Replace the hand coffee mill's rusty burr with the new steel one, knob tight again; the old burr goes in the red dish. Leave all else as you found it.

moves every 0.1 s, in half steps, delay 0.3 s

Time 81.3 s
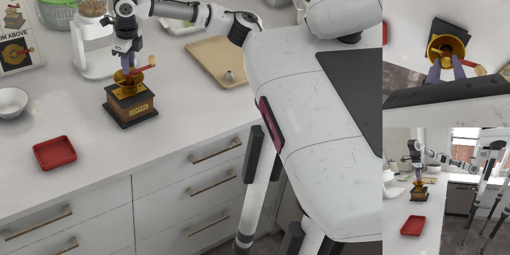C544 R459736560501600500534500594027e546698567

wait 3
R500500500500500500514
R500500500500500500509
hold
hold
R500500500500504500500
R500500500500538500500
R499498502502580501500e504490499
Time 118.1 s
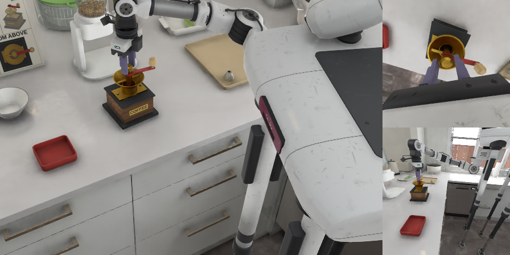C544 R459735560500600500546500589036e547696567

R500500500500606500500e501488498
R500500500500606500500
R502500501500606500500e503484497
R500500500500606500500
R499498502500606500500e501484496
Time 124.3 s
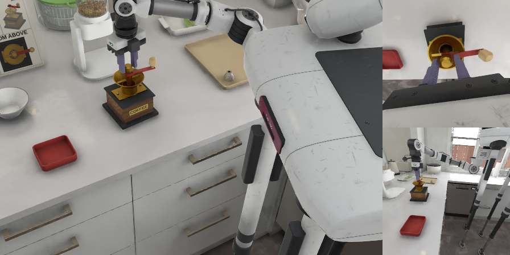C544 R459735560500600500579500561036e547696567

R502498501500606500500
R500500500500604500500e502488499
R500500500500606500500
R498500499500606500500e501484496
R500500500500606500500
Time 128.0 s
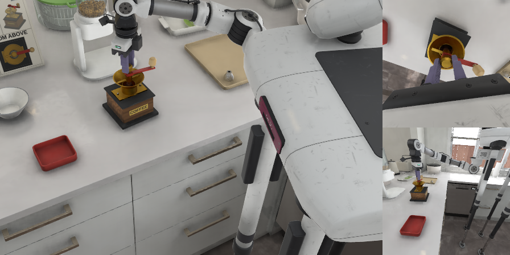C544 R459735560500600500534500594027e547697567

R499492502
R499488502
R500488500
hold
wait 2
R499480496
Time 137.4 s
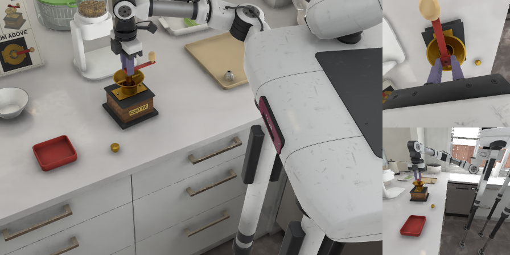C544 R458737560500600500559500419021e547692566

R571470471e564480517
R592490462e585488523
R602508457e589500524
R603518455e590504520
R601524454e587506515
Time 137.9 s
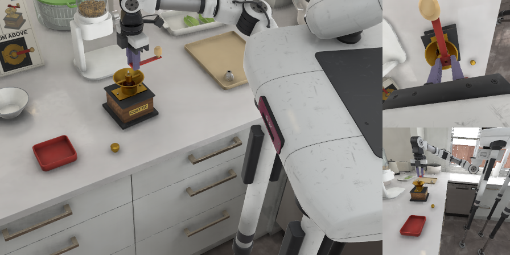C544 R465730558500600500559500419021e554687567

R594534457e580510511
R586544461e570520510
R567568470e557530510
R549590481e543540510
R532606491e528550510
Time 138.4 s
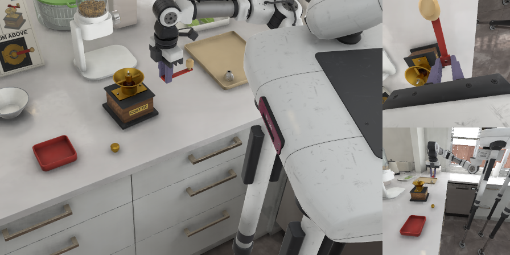C544 R491735547500600501559501419021e577688572

R522610496e516554509
R513608500e508552509
R506602500e502546507
R502582499
R501558498
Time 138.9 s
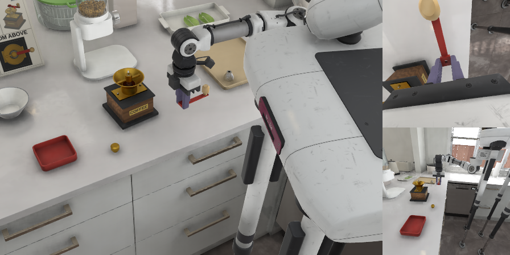C544 R503757542500600500559500419021e587699575

R501528498
R501510498
hold
hold
R500504500
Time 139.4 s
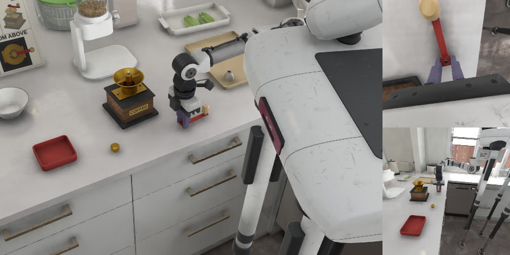C544 R503776542500600500559500419021e587708576

R500510500
R500514500
R499514502
hold
R500504500
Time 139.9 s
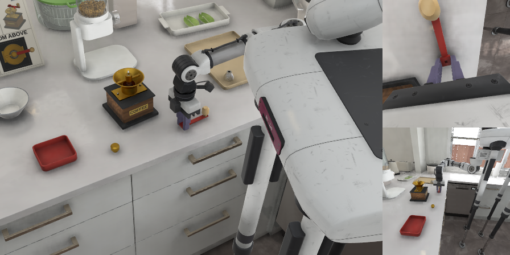C544 R504778542500600500559500419021e587708576

hold
hold
R501500498500500500517
hold
hold
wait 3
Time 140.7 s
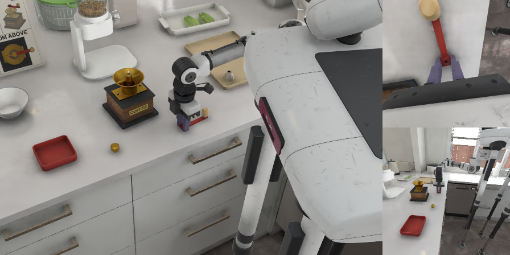C544 R503779542500600500559500419021e586709576

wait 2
R499480502
R497456503
R488430507e493460496
R477416508e483452495
R463408512e472456496
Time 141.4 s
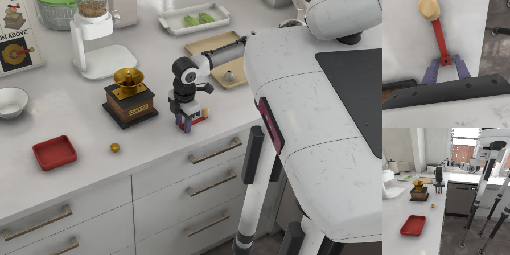C544 R503778542500600500559500419038e586709576

R454408516e464460496
R449412518e459456492
R446414520
R439414524500502500500
R431420528
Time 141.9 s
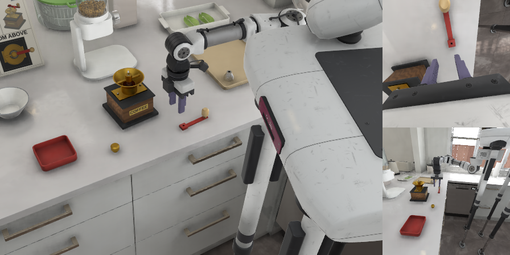C544 R497757545500600500559500419038e582699575

R420438533
R410454536e421480479
R405472539e416486475
R407484540e416494473
R426496533e431502478
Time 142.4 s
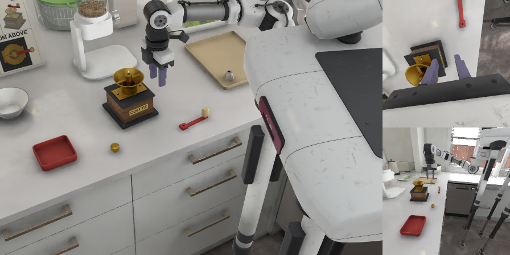C544 R480736551500600500558499419038e567690571

R447502524
R473504513
R490502505
hold
hold
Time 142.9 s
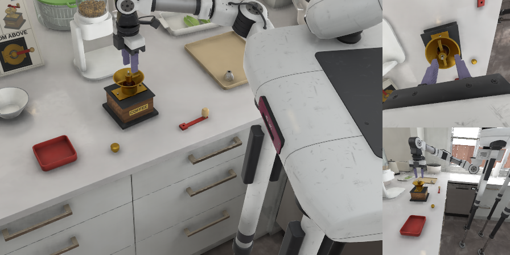C544 R460732559501600499558499419038e548689565

R500514500
R499530502
R501542502
R501546504
R499542504e503516505
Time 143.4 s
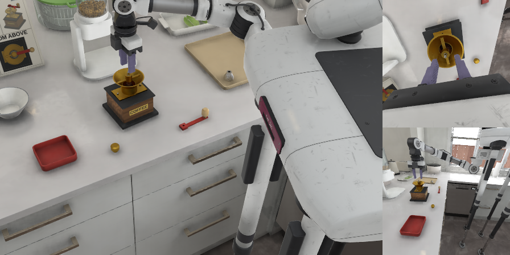C544 R458734560500600500558500419038e547690565

R498532501
R500516500
R500506500
hold
hold
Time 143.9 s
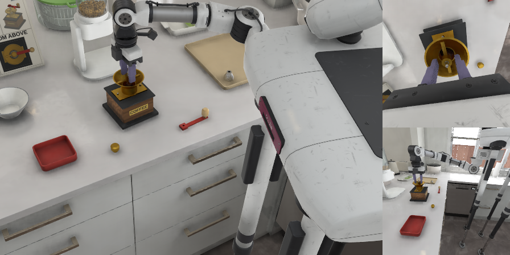C544 R458744560500600500558500419038e548694567

R500500500500500500462
hold
hold
hold
hold
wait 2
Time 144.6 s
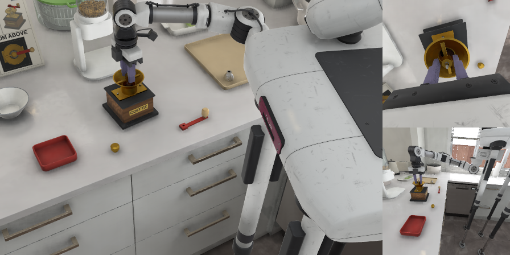C544 R458744561500600500558500419024e548695567

hold
R501476498
R501452496
R501428496
R503418497e498460487
R502412499e499452483
R506414502e499456483
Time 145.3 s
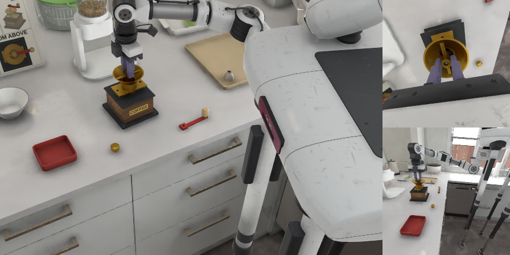C544 R459738560500600500558500419022e548693566

R527430516e520468495
R553454532e547480512
R578492548e578498527
R589528551e590518535
R588560547e596532534
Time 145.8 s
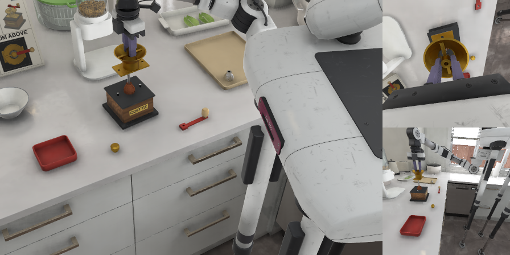C544 R462719562500600500558500419022e548683563

R582574541e587538530
R575582534e581542524
R570584531e576544518
R568588530e575544514
R568588530e570546510
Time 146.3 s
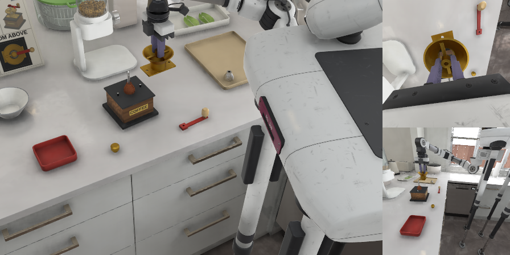C544 R483730574500600500558500419022e570688571

R566588530e565548506
R558586529e558544502
R536572521e533534501
R514554510e514530502
R502530501e499516502
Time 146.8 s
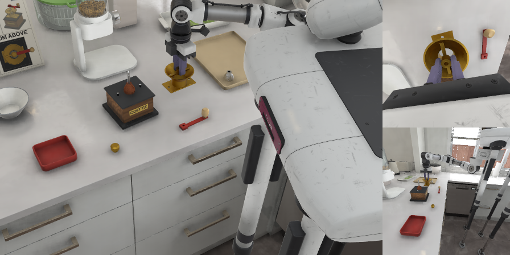C544 R500753582500600500558500419022e589700575

R500510500e500502500
hold
hold
R500502500
R500508500
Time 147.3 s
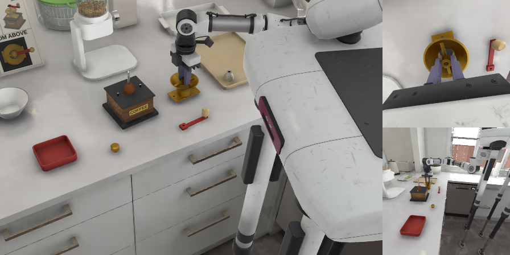C544 R504763584500600500558500419022e593706575

R500512500
R500512500
hold
hold
hold
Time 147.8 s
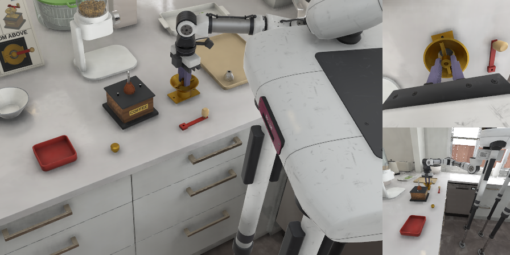C544 R503765584500600500558500419022e593707575

R500500500500500500518
hold
hold
hold
hold
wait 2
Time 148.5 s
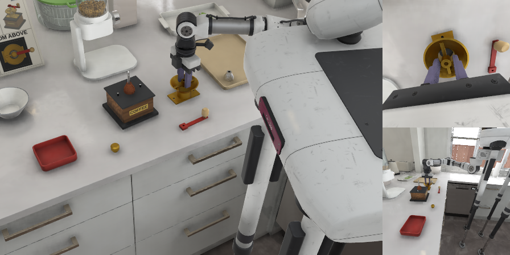C544 R503766584500600500558500419040e593707575

hold
R500478500
R495454496500500500512
R474434488
R453428476e454460499
R432428468e430456498
R422434461e420460495
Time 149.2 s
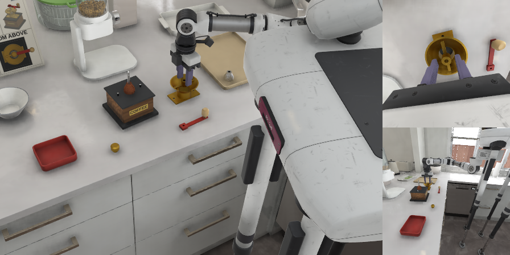C544 R503762584500600500558500419040e593705575

R415440456e413468491
R415442454e410468486
R418444453e416468482
R420448454
R417458455
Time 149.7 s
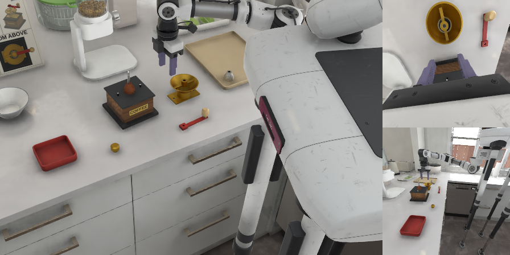C544 R487744575500600500558500419052e576696574

R417470457
R431486465
R453498476e456492481
R477504487e480494490
hold
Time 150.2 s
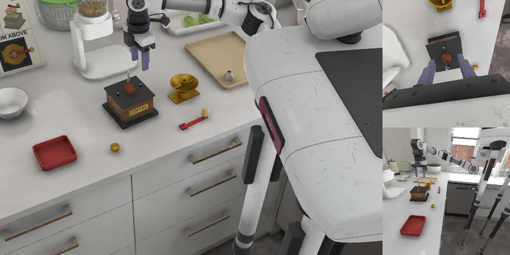C544 R466732563501600500558499419052e554690568

hold
hold
R500520500
R498540499
R500558500
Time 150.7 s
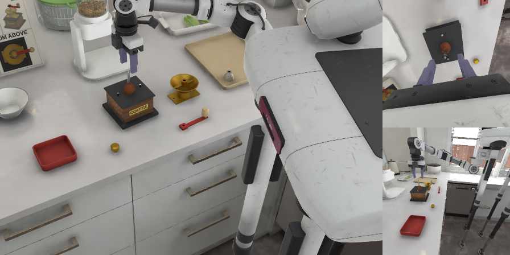C544 R459732560500600500558500419052e548689565

R502564501
R502570501e505532510
R499572502e502528507
R497562503
R499550504
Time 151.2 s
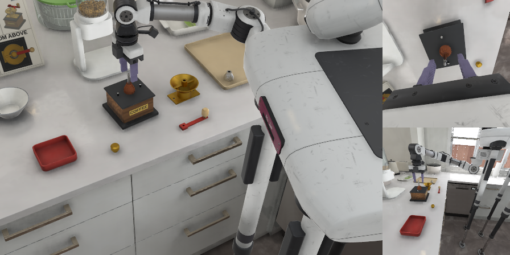C544 R459743560500600500558500419052e548695567

R501528502
hold
hold
hold
hold
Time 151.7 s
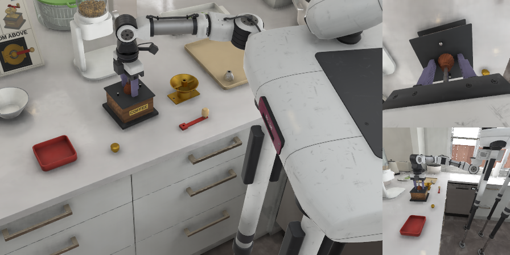C544 R459757560500600500558500419052e549702569

R500500500500500500460
R500500500500500500460
R500500500500500500460
R500500500500500500460
R500500500500500500464
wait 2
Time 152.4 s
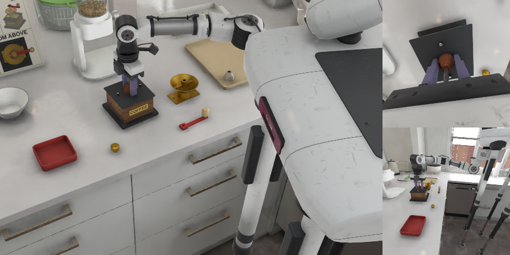C544 R459757561500600500558500419036e549702569

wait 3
R498476499
R498452499
R496428499e496460491
R497420497
R498412499
R495414496500498500500
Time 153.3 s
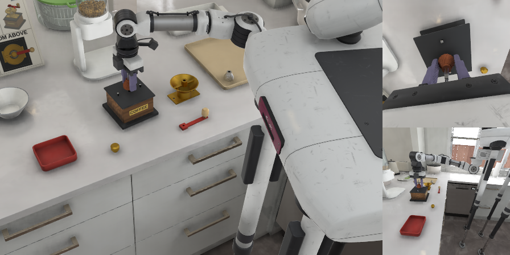C544 R459751561500600500558500419036e549700568

R480434477500490500500
R462462453500484500500e458478473
R440502435500478500500e439496468
R428532427500474500500e430512463
R428550425500472500500
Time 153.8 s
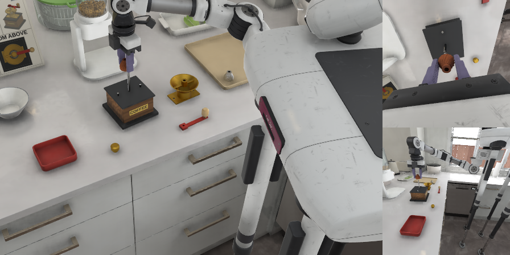C544 R456731558500600500562500421036e546690565

R432552426500472500500
R433554422499472502500
R432558420499472502500
R431556422502474501500e435528444
R434550425502474501500e435522437
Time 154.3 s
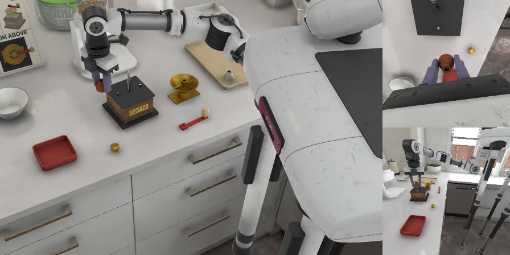C544 R439740539501600500578499438036e529694555

R432546426499472502500e437524432
R429550429499472502500e434528420
R429554429500472500500
R432554432502474501500
R452548449501482502500
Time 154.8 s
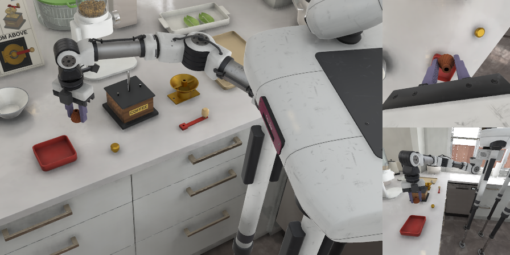C544 R422754519501600500591499458036e511701540

R474540469499490502500
R488522490499496502500
R497508497
hold
hold
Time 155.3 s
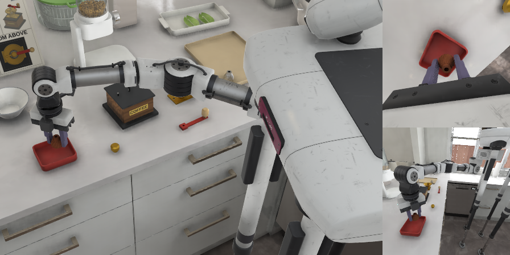C544 R410766506500600500597500474036e499709520

R499514502
R499530502
R500544500
R501544498
R501538498
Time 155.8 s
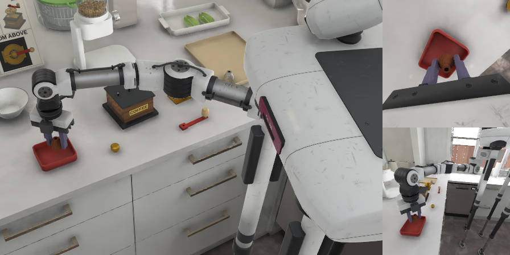C544 R410769506500600500597500474036e499710520

R500524500
R500512500
R500504500
hold
hold
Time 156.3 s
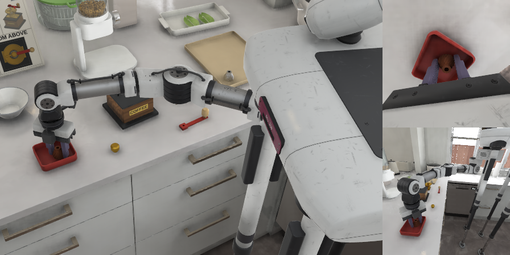C544 R410777506500600500597500474036e499715520

R500502500500500500514
R500502500500500500509
hold
hold
hold
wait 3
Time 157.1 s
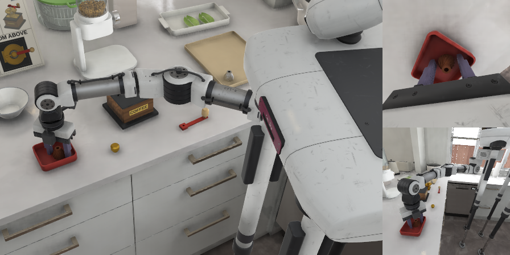C544 R410778506500600500597500474045e499716520

R501474498e499482502
R506448500500500500507e502464509
R520424510
R540420526
R561424547
R577440558
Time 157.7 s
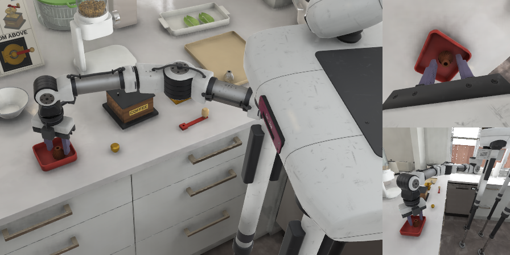C544 R410771506500600500597500474045e499712520

R583450566e571466594
R582452568
R583452566
R586454563
R590454564e583470564
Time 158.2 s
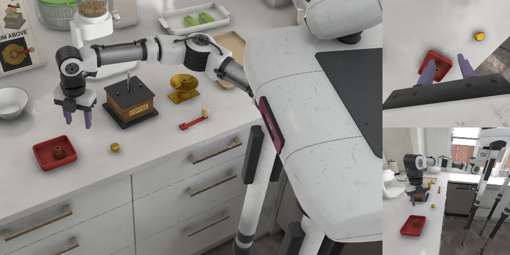C544 R427755519499600501597501474052e512703541

R593452567
R595450567
R595454567e594482548
R592462569e596480541
R590474570e594488536
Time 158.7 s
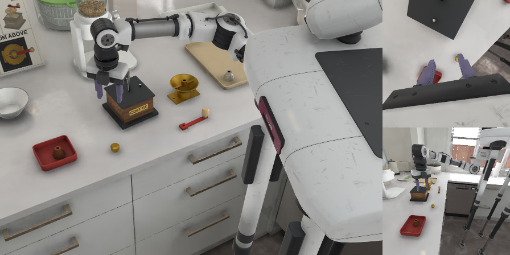C544 R449742535500600500597501474052e533695559

R591488568e593500531
R592500569e596506528
R591516568e597514524
R590528570e594520519
R590536570e594528515
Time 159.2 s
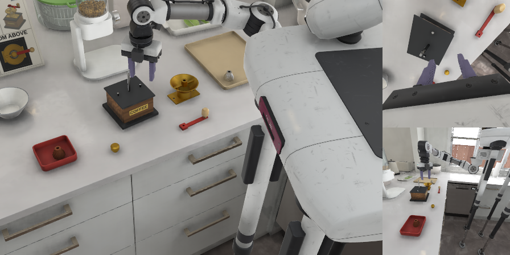C544 R473736553500600500597500474052e558692570

R592534571e595526509
R592532569e595524503
R592532569e590522497
R591534566e588522492
R592534564
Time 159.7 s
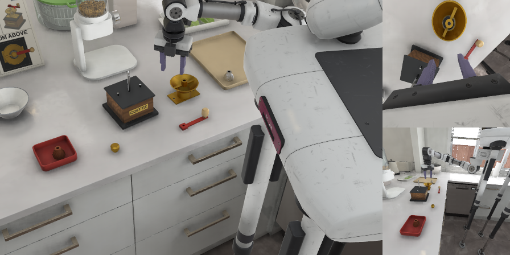C544 R496743571500600500597500474052e583698575

R592534564
R594532565e578526481
R593532567e573518478
R593532567e567516476
R593530567e566518473
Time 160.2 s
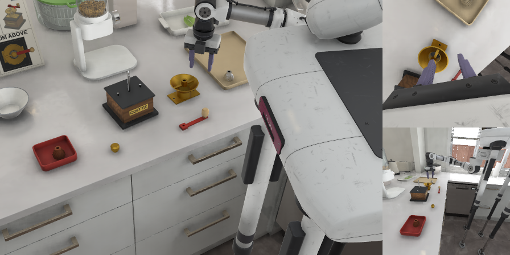C544 R519751588500600500597500474052e606704573

R588526561e555520476
R566530546e539520482
R539532530e520516489
R516524515
hold
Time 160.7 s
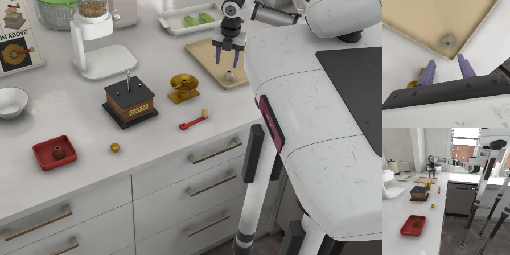C544 R542759604500600500597500474052e623709567

hold
hold
R498520501
R495538503e497514503
R495550503e498516501
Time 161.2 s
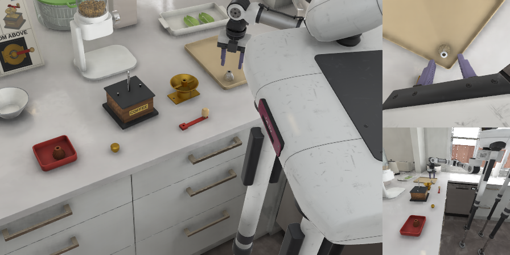C544 R546763607500600500597500474052e625712565

R496548501
R498550499
R499540502
R501524502
R500508500
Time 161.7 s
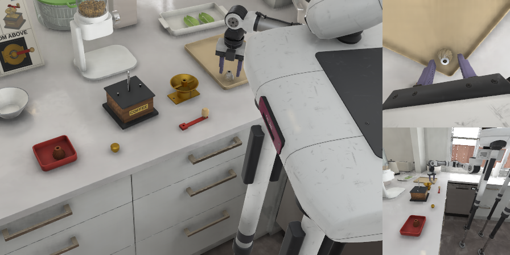C544 R545774608500600500597500474052e625717566

R500500500
hold
R500500500500500500460
R500500500500500500460
R500500500500500500460
hold
R500500500500500500460
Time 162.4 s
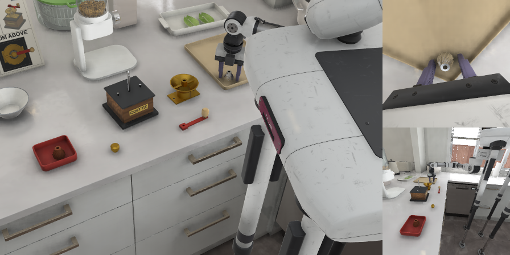C544 R545777608500600500597500474052e625718566

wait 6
R498478499
R494452498
R473430484500506500500e485462510
R449426468500512500500e471458514
R427434458500516500500e450462523
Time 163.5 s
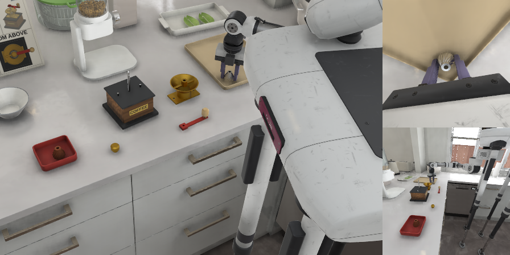C544 R545776608500600500597500474037e625718566

R413448454500520500500e441472524
R408452452500522500500e430470525
R410454451500522500500e431470522
R408456450500520500500e425474520
R406458450500520500500e422476517
